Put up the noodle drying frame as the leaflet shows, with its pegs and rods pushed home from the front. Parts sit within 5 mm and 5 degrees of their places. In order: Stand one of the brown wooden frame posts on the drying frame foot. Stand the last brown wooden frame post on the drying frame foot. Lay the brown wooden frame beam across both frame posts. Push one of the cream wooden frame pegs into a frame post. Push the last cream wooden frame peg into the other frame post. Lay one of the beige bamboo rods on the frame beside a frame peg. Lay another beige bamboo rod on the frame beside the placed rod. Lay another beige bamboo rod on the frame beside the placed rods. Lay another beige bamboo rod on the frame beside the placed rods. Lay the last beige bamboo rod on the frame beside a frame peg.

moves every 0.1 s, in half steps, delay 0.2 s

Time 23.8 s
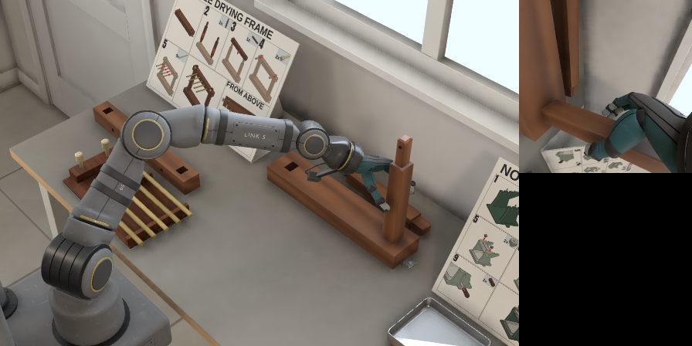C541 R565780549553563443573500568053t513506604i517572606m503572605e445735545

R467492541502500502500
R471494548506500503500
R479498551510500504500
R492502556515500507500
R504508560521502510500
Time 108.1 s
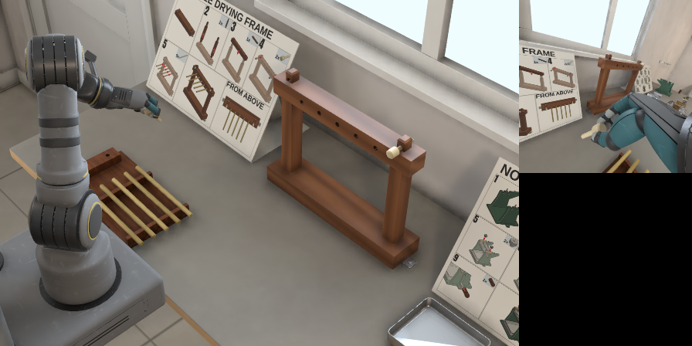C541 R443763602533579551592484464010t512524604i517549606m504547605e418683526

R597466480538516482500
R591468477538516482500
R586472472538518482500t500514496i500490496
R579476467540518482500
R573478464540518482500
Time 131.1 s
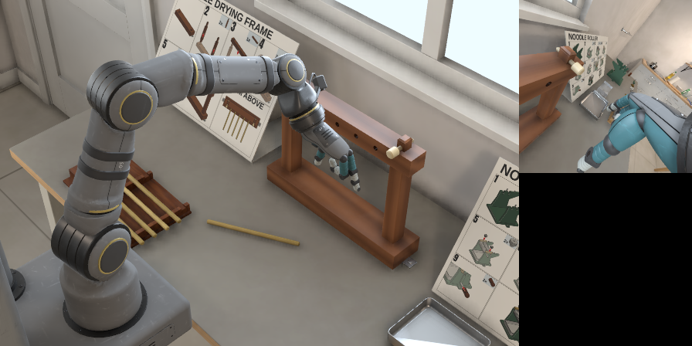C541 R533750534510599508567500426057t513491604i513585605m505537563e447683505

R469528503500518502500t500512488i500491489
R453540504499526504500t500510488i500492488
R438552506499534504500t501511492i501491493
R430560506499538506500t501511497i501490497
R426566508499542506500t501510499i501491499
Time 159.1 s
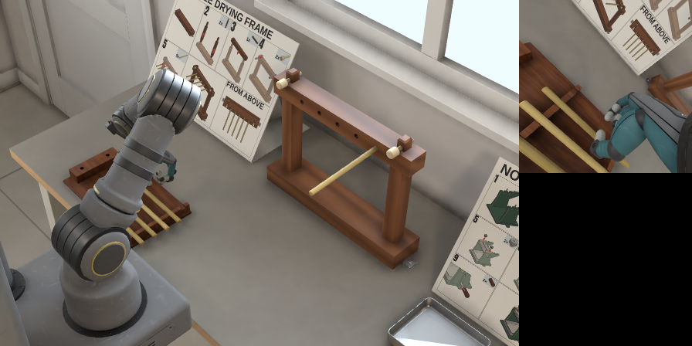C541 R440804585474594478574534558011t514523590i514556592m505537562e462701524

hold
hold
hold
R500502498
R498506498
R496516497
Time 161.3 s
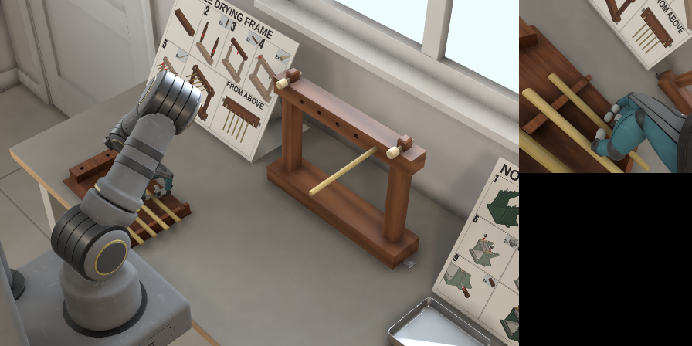C541 R438812583474594478574534558005t514526590i515552592m505537562e462704528

Rt500497500i501495500
Ri501495500
Rt500501499i500499499
Rt500505498i500497497m500500498
Rm500500497
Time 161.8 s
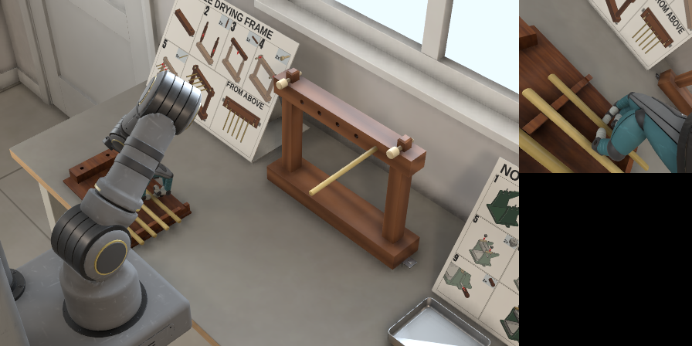C541 R438812583474594478574534558004t514525591i516546592m505537562e462704528

Rt501504499i501497498
Rm500500497
hold
Rt500504499i500496499m500500497
hold
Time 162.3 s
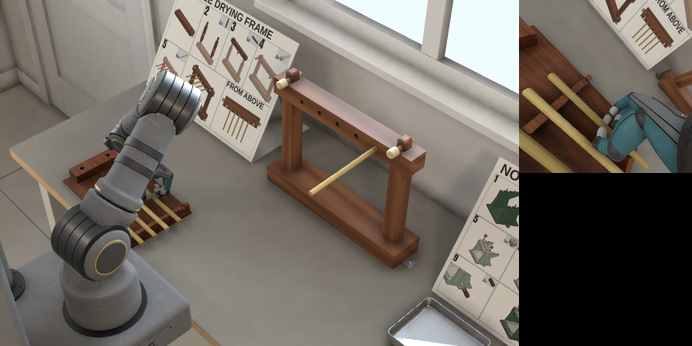C541 R438812583474594478574534558001t515527590i516546591m505537559e462704528

hold
Rm500500498
hold
hold
R502490498
R502482498
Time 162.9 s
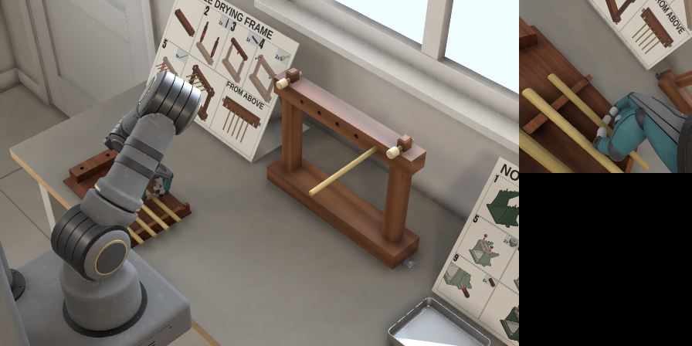C541 R438812583474594478574534558001t514527590i516546592m505537555e462704528

R502476498
R500476498
R500476500
R500478500
hold
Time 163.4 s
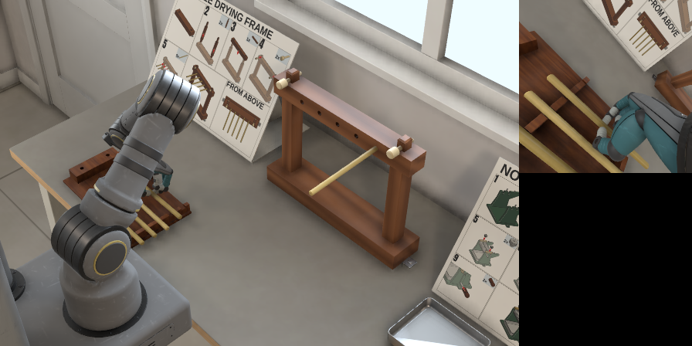C541 R438808583474594478574534558001t514527590i516546592m505537555e461702526

R502492498
hold
hold
hold
R500494500
R500490500
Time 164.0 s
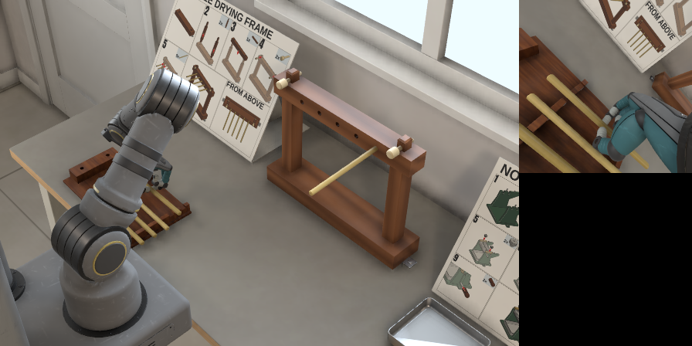C541 R438806583474594478574534558001t514527590i516546592m505537555e461701525

R504480499500502500500
R507474497500504500500
R515466493500510498500
R522462488499516494500
R531460483499524492500
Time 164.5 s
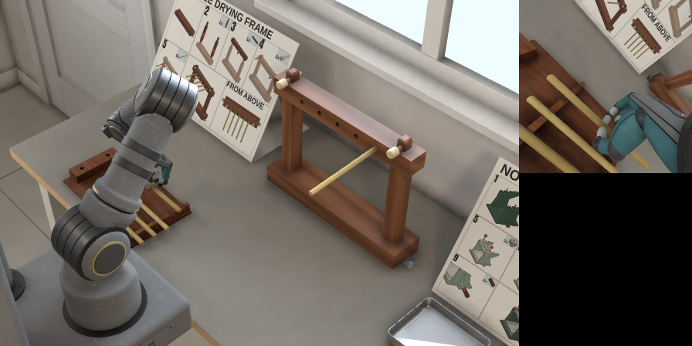C541 R438802583474594479575534557001t514527590i516546592m505537555e461699523

R538460480498530489500
R544462479498534489500
R547460476498536489500
R547460474500536488500
R547458474500536488500
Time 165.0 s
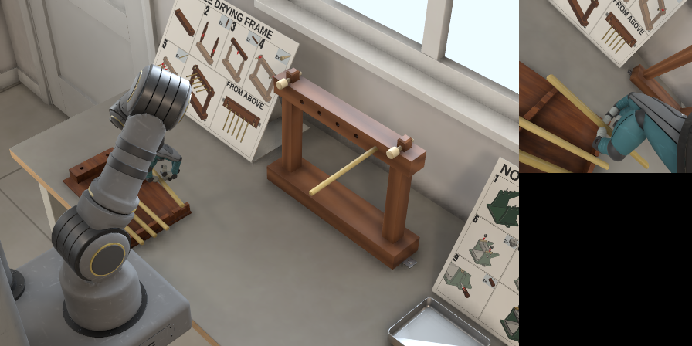C541 R446795579477596483587529540001t514527590i516546592m505537555e458693518

R545460473500536488500
R545460473498536487500
R545460473498536487500
R547460474498536487500
R547460476498536487500
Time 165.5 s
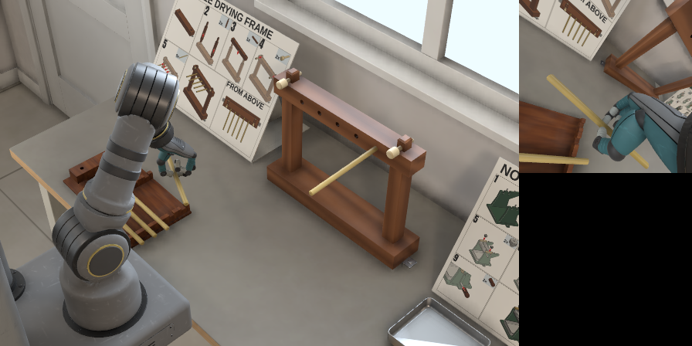C541 R455787574481597488596521517001t514527590i516546592m505537555e454688512

R547462476498536489500
R547462476498536487500
R549462476500536488500
R549462474500536488500
R553462475500536488500
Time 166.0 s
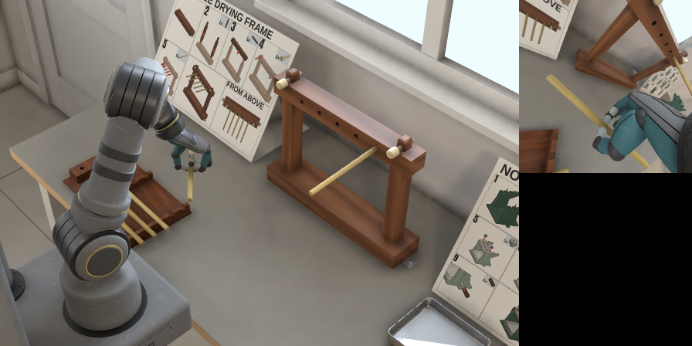C541 R464779569487599491599513491001t514527590i516546592m505537555e451685508

R558462471498536489500
R564462468498536487500
R572462462498536489500
R578462457498536487500
R585464452498534487500
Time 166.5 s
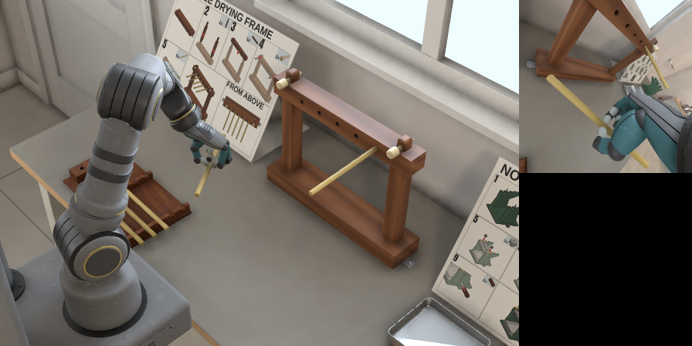C541 R476771564493600494594505467001t514527590i516545592m505537555e450684505

R588466448498534487500
R588466448500534490500
R588464448500534490500
R588462450500534488500
R588462450498534487500
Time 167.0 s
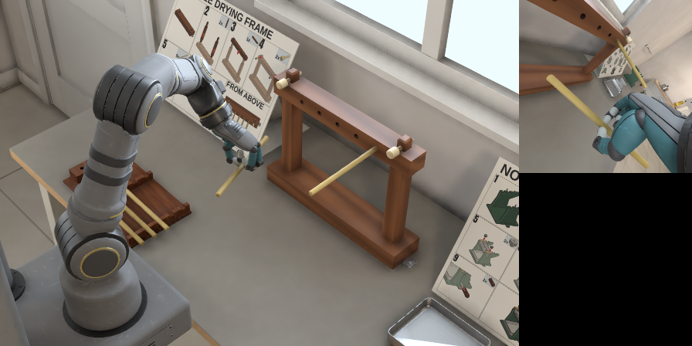C541 R494764554499600494583498445001t514527590i516545592m505537555e450683502

R587462452498534487500
R587464454498532489500
R580468459500528490500
R571472466499524492500
R561478478499516494500
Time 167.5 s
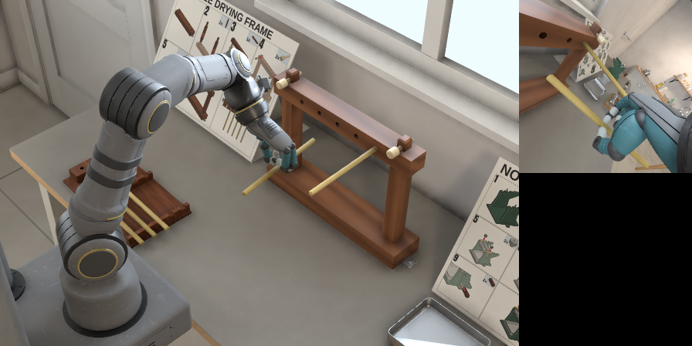C541 R511757544505600493568491427001t514527590i516545592m505537555e454684501

R553482489499510496500
R543488497
R534490502
R526494504
R518494503
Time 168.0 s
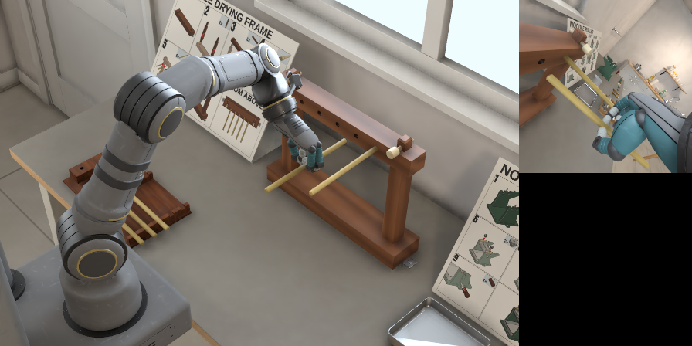C541 R521753541507599492562489422001t514527590i516545592m505537555e458686501

hold
hold
hold
R502500500
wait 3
R502500500
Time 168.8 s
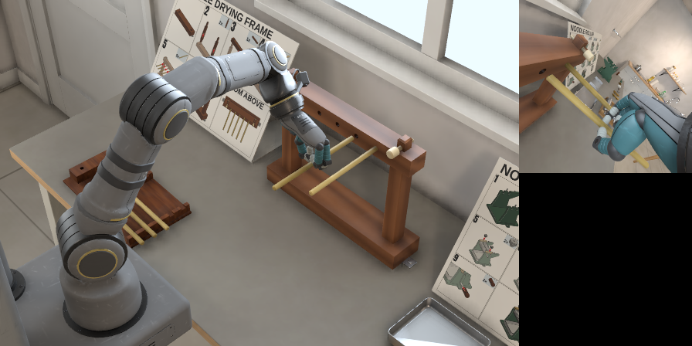C541 R524753542507599492562489422001t514527590i516545592m505537555e460687502

R504500501
R508500503
R509500506
R509500506
R507502505
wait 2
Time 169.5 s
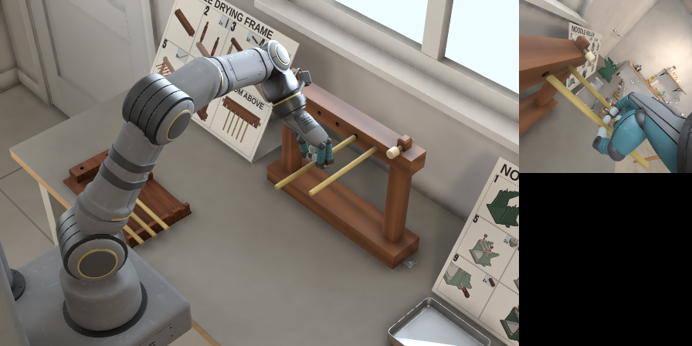C541 R525753543507599492562489422001t514527590i516545592m505537555e461688503

hold
R502498500
R502498502
R504498503
R504500503
R506500503
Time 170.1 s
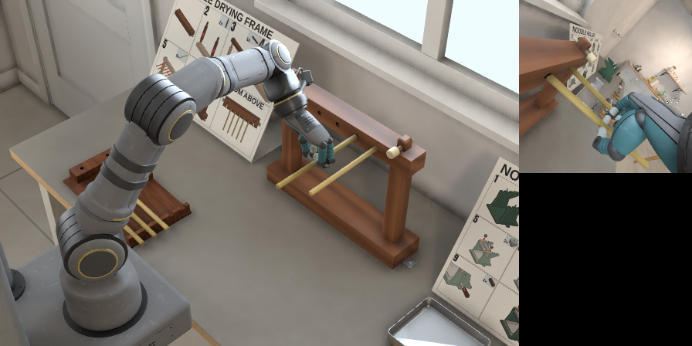C541 R525753543507599492562489422001t514527590i516545592m505537555e461688503

R506500503
R507500505
R507500505
R507498505
R505498505
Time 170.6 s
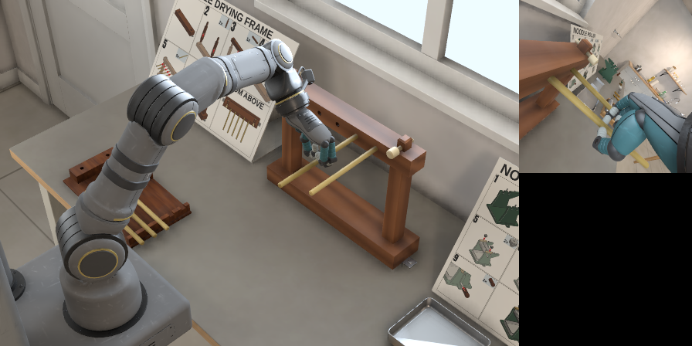C541 R527753544507599492562489422001t514527590i516545592m505537555e462689504

hold
hold
R502500500
hold
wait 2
R502498500
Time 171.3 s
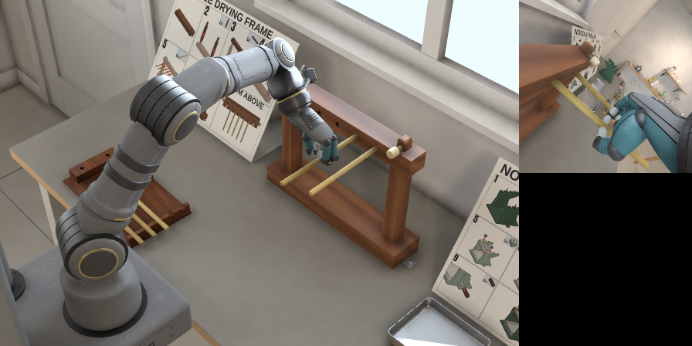C541 R527753545507599492562489422001t514527590i516545592m505537555e463690504

R506498503
R509498508
R510500510
R512500510
R514500511
R514500513
R514500513
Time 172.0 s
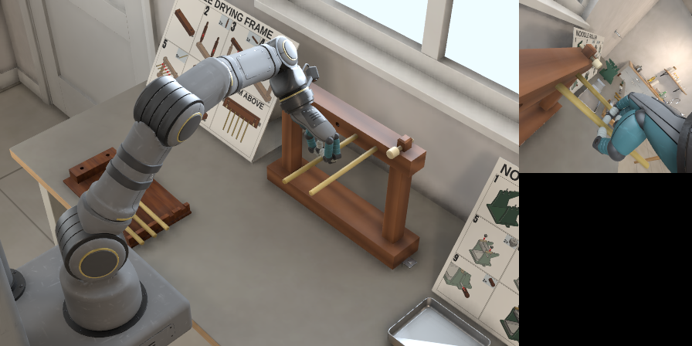C541 R529753546507599492562489422001t514527590i516545592m505537555e465691506

R512500510
R511500508
R509500506
R507500505
hold
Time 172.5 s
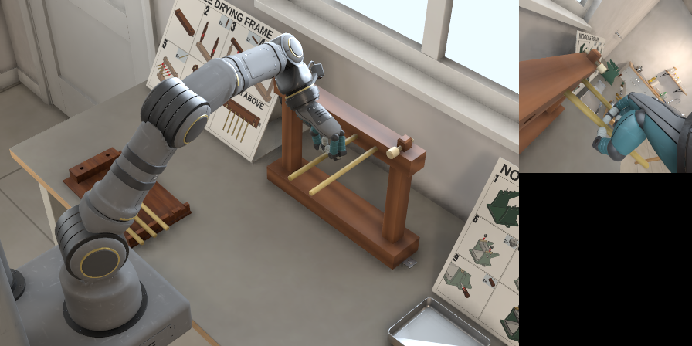C541 R531753549507599492562489422001t514527590i516545592m505537555e467694508

R504498503
hold
hold
hold
hold
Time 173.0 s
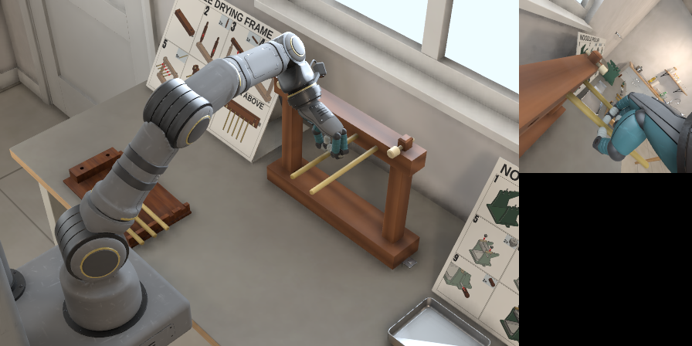C541 R532753549507599492562489422001t514527590i516545592m505537555e467694508

R498498498
hold
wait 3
Rt500502499i500498499
Rt500500501i500499500
Rt500499500i500501500
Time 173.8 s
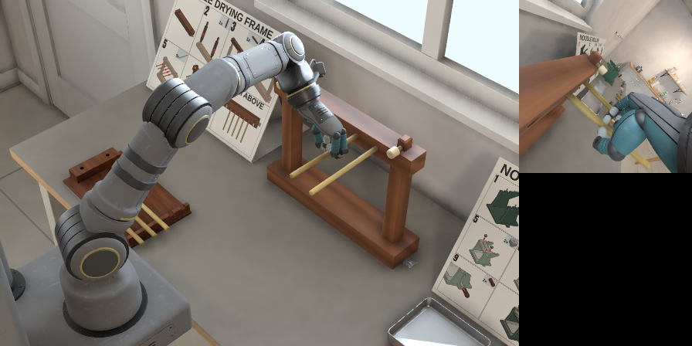C541 R532753549507599492562489422001t514527590i516546592m505537555e467694508

Rt500498500i500502500
Rt500498499i500503499
Rt500497499i500503499
Rt500495500i499508499m500500503
Rt500497500i499507500m500500505
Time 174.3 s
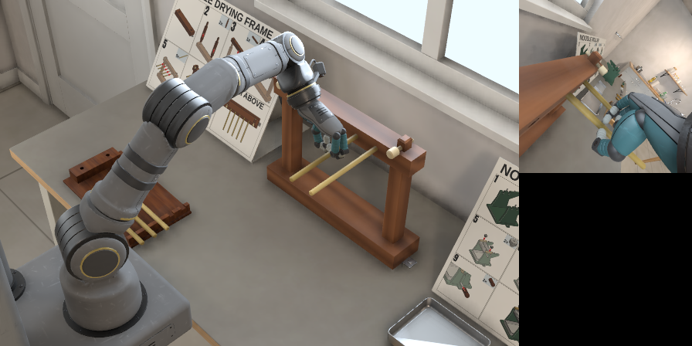C541 R532753549507599492562489422006t514524590i515549592m505537555e467694508

Rt500500501m500500505
Rm500500504
Rm500500503
hold
Rt501500500
hold
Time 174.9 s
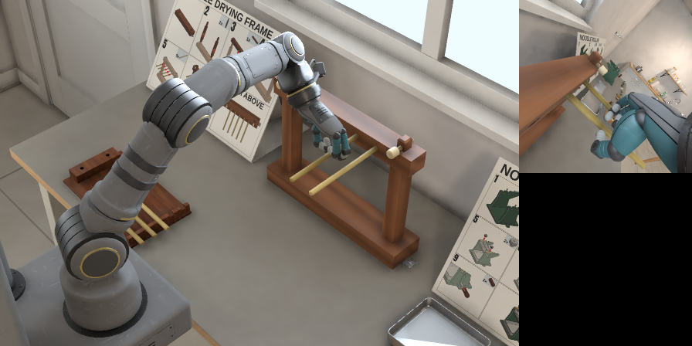C541 R532753549507599492562489422011t514523591i515556592m505536562e467694508

hold
R502494500
R502486500
R502476498
R500468498
R500468498
R500472500
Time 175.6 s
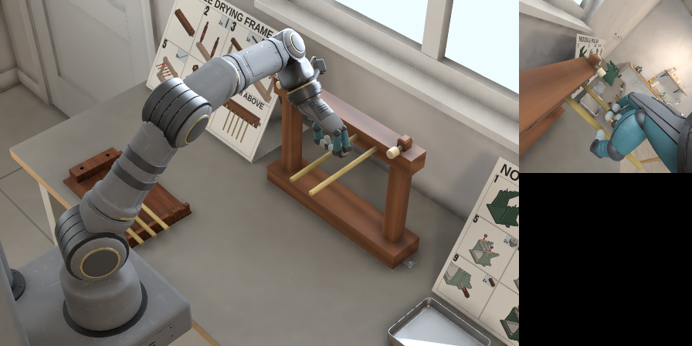C541 R532750549507599492562489422011t515523591i515556592m505536562e466694508

hold
hold
hold
hold
R492498501500496500500
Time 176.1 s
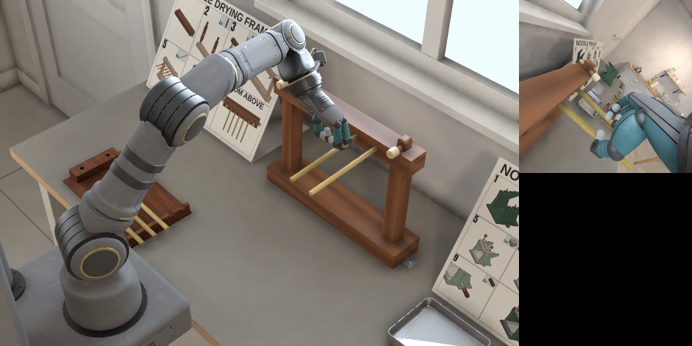C541 R532746549507599492562489422011t515523591i515556592m505536562e466693508

R483498505502492502500
R463496512501484506500
R448498519501478508500
R430502527500470510500
R417510532500466512500
R410522539502462514500
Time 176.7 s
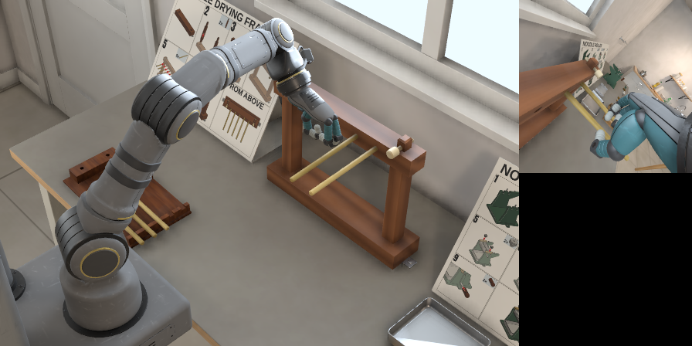C541 R524746552505600493571492430011t515523591i515556592m505536562e462689506

R407530543502460514500
R409536543502458514500
R410538541502458514500
R412538540502458514500
R412538540502458514500
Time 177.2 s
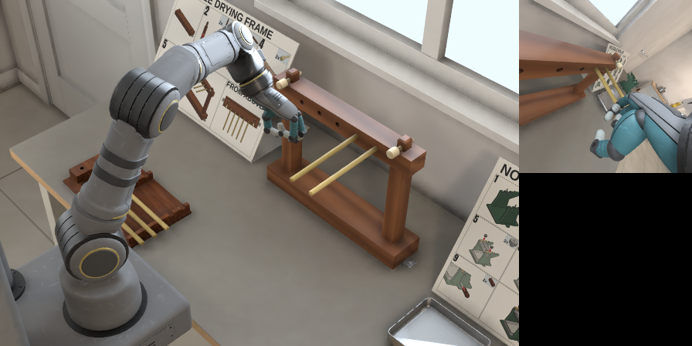C541 R506752561497600494588499452011t515523591i515556592m505536562e454685503

R410540539502458514500
R408542541502458514500e492498501
R408540539502460514500
R408540537500460514500
R411540535500458514500
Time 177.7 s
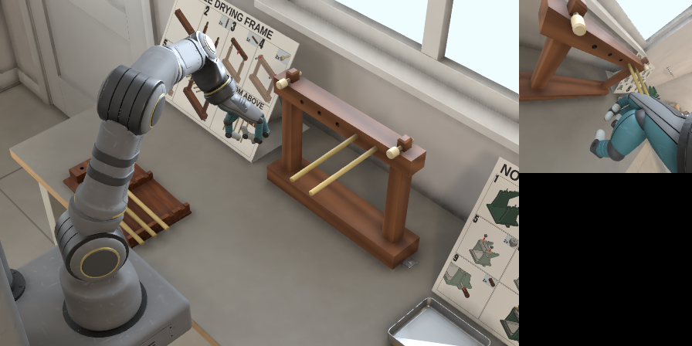C541 R487760569490599493598508480011t515523591i515556592m505536562e451684503

R411544535502458514500
R411550533502458514500
R412558528501458516500
R413564522501458516500
R414566518502458514500
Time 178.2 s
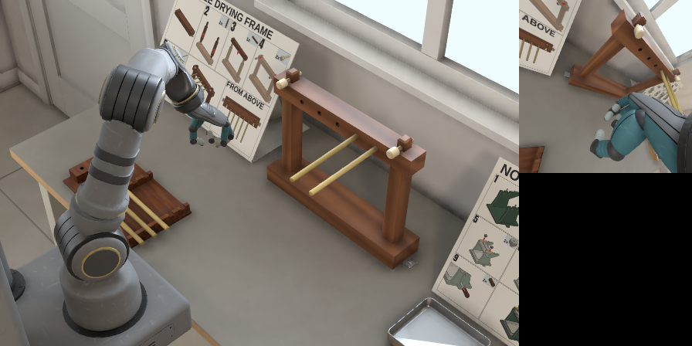C541 R468770576483598489598518509011t515523591i515556592m505536562e451684506

R414568516502460514500
R412570513502460514500
R413570511502460514500
R413570509502458514500
R420568506502462514500
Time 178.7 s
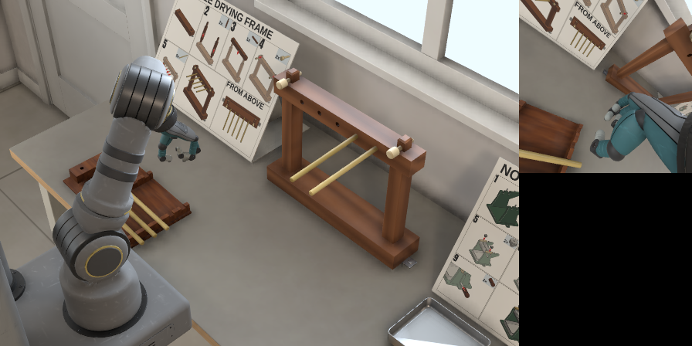C541 R450784579478596483589527536011t515523591i515556592m505536562e455688511

R430568506502466513500
R443566502500474510500
R454564498501480508500
R467556492
R479546492
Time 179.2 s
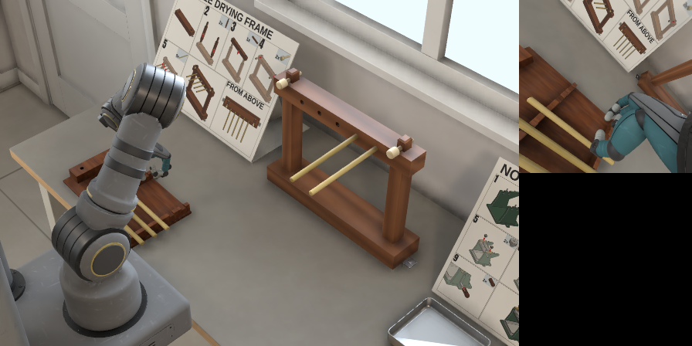C541 R436797580475594478576533555011t515523591i515556592m505536562e457694520

R489534494
R495524495
hold
hold
R500500500
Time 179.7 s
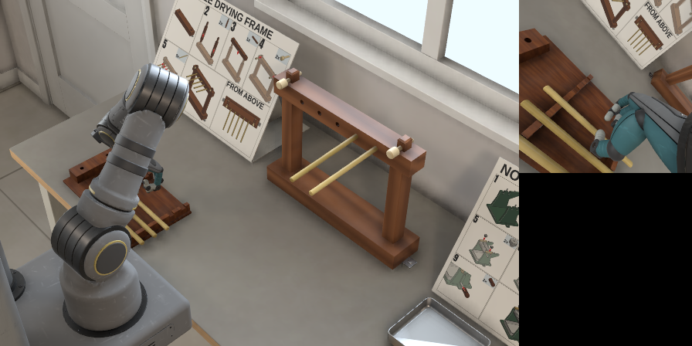C541 R433805579474594478575534557011t515523591i515556592m505536562e457698524

hold
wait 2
R500504498
R501510496
R499520496
R497526495
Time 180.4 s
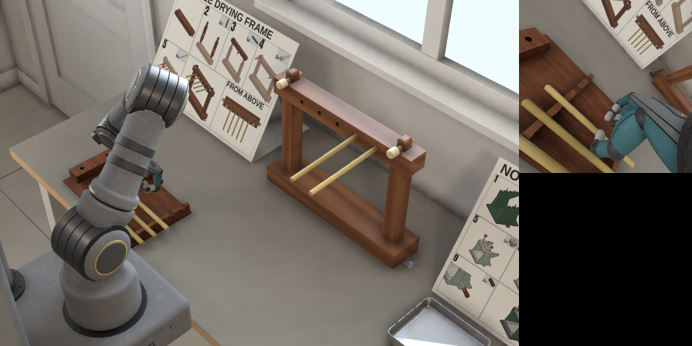C541 R433805579474594478575534557011t515523591i515556592m505536562e457698525

R497528495
R497524495
R499518496
R498512498
hold
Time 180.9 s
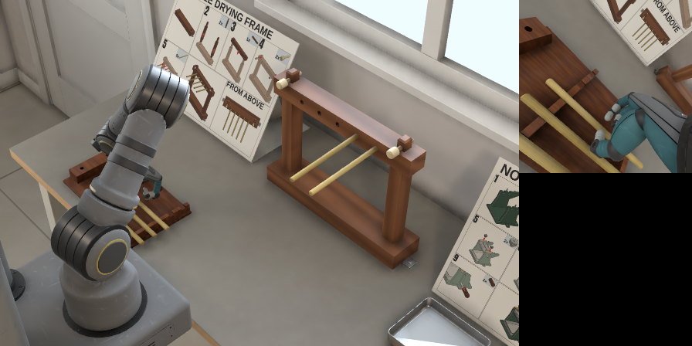C541 R432810578474594478575534557011t515523591i515556592m505536562e457700527

hold
hold
hold
Rt500505499i500495500
hold
Rt500504500i501495500
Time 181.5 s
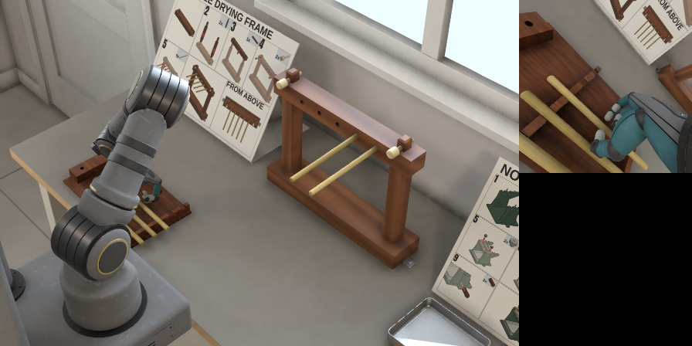C541 R432811578474594478575534557009t515524591i514555592m505536562e457701528

Rt500502500i501495500
Ri501495500
Rt500496500i501495500
Rt500496500i500495500
Rt500501499i500499499
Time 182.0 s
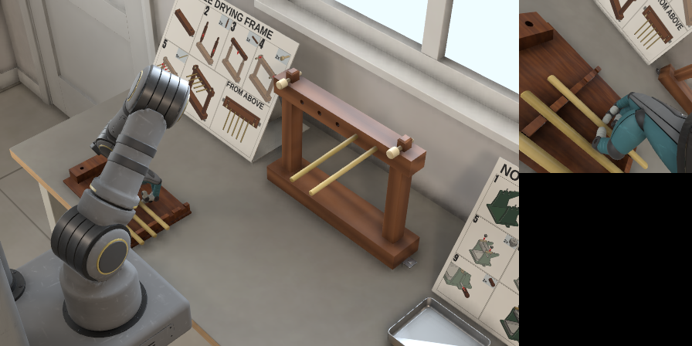C541 R432811578474594478575534557002t515527591i516547592m505536562e457701528

R500500498t500505499i500498498m500500498
Rm500500497
Rt500504499i500497499
Rt501504499m500500497
hold
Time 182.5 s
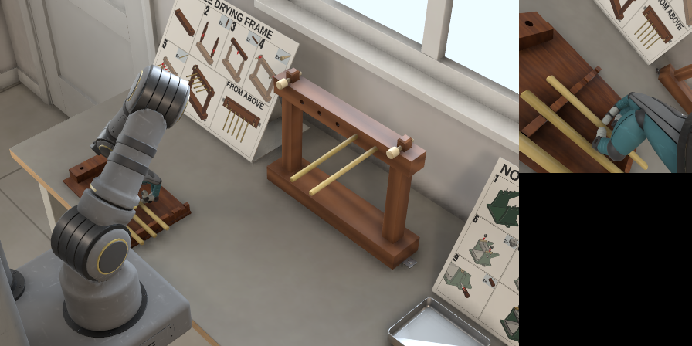C541 R432811578474594478575534557001t514527590i516546591m505537560e457701528

Ri501496498m500500497
Rt500504499
hold
Rm500500498
hold
hold
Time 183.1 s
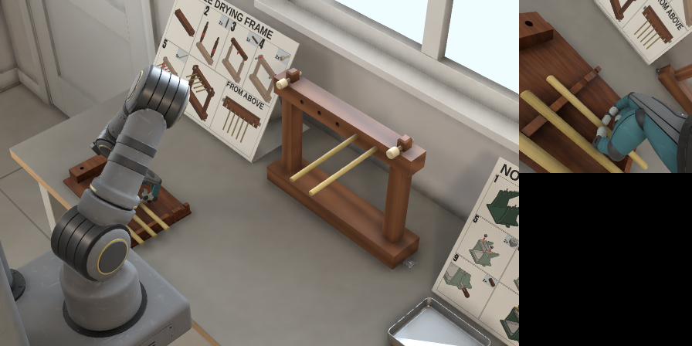C541 R432811578474594478575534557001t515528590i516545592m506537555e457701528

R502492500
R502484500
R502478500
R502474500
R502476500
R502478500
